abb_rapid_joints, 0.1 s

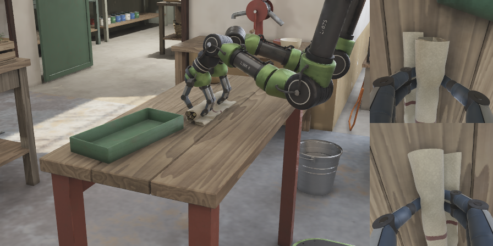R joints -21 7 103 -14 -72 -159, 543 -73 27, 0 0 -100, -100 0 0, 24, tips 0 -20 144, 12 21 146, -12 21 146. L joints -20 6 103 -13 -72 -160, 543 78 27, 0 -1 -100, 100 1 0, 26, tips 0 20 144, 12 -22 146, -12 -24 146. Torso joints 599. Base. Camera -87 1468 511, 41 -85 -33, -90 -44 -1
T_ROB_R: MoveAbsJ [-20.7,6.9,102.6,-13.7,-71.8,-159.5], vmax, fine, tool0;
T_ROB_R: g_MoveTo 23.7;
T_ROB_R: Set_thumb [0.0,-19.9,143.9];
T_ROB_R: Set_index [11.5,21.0,146.0];
T_ROB_R: Set_middle [-11.5,20.8,145.7];
T_ROB_L: MoveAbsJ [-20.0,6.5,103.0,-13.4,-71.5,-159.6], vmax, fine, tool0;
T_ROB_L: g_MoveTo 25.8;
T_ROB_L: Set_thumb [0.0,19.7,144.3];
T_ROB_L: Set_index [11.5,-22.5,146.0];
T_ROB_L: Set_middle [-11.5,-23.9,146.5];
Set_torso [599.2];
Set_base [0.0,0.0,0.0];

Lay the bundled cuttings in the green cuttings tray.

T_ROB_R: MoveAbsJ [-20.6,7.0,103.0,-13.7,-72.3,-159.7], vmax, fine, tool0;
T_ROB_R: g_MoveTo 6.8;
T_ROB_R: Set_thumb [0.0,-13.0,142.4];
T_ROB_R: Set_index [11.5,15.9,144.9];
T_ROB_R: Set_middle [-11.5,15.7,144.4];
T_ROB_L: MoveAbsJ [-20.1,6.7,103.3,-13.5,-72.1,-159.7], vmax, fine, tool0;
T_ROB_L: g_MoveTo 6.6;
T_ROB_L: Set_thumb [0.0,12.2,142.0];
T_ROB_L: Set_index [11.5,-17.0,144.6];
T_ROB_L: Set_middle [-11.5,-16.8,144.3];
Set_base [0.0,0.1,0.0];
